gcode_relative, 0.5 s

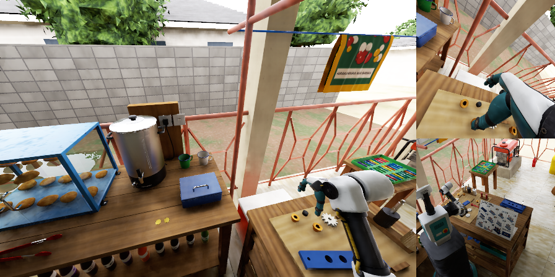R 516 -338 966, 0 0 -100, 100 9 0, 90, tips 15 -6 124, 24 96 126, 6 100 125, -10 40 67, -21 39 60. Base. Head 7 26. Camera 111 7 1446, 87 11 -49, 12 -99 -1

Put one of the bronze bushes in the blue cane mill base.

G91 G1 X5.9 Y10.0 Z-76.4 A0.0 B0.0 C0.0 S47.3
M100 (thumb) 0.1 17.8 0.3
M100 (index) -0.1 -9.9 0.1
M100 (middle) -0.1 -17.6 0.0
